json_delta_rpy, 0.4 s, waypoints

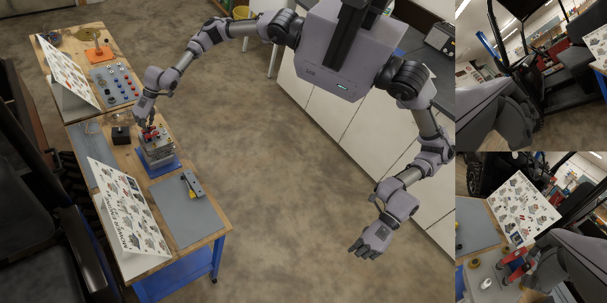R 417 -584 218, -1 0 -100, 100 9 -1, 12, tips 15 27 124, 22 65 126, 5 44 74, -11 40 66, -27 38 59. L 435 359 280, 32 -14 -94, -94 9 -34, 0, tips 21 -44 80, 20 -47 125, 5 -44 74, -11 -40 66, -27 -37 60. Base. Camera 1036 167 1256, -55 -30 -78, -57 81 9

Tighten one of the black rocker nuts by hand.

{"right": {"position": {"x": 1.7, "y": 0.7, "z": 2.4}, "rotation": {"roll": 0.4, "pitch": -0.3, "yaw": 30.9}, "thumb": {"thumb_x": 0.2, "thumb_y": 0.9, "thumb_z": -0.2}, "index": {"index_x": -0.4, "index_y": -1.0, "index_z": -0.8}, "middle": {"middle_x": 0.0, "middle_y": -0.1, "middle_z": -0.6}, "ring": {"ring_x": -0.1, "ring_y": -0.1, "ring_z": -0.4}, "little": {"little_x": 0.0, "little_y": 0.0, "little_z": 0.1}}, "left": {"position": {"x": 0.1, "y": 0.1, "z": 0.2}, "rotation": {"roll": 0.0, "pitch": -0.1, "yaw": 0.2}, "thumb": {"thumb_x": 0.0, "thumb_y": -0.5, "thumb_z": 0.4}, "index": {"index_x": 0.1, "index_y": 0.1, "index_z": 0.3}, "middle": {"middle_x": 0.0, "middle_y": 0.0, "middle_z": -0.1}, "ring": {"ring_x": 0.0, "ring_y": 0.0, "ring_z": -0.1}, "little": {"little_x": -0.1, "little_y": 0.0, "little_z": -0.1}}, "base": {"forward": -0.2, "left": 0.1, "turn_left": 0.0}}
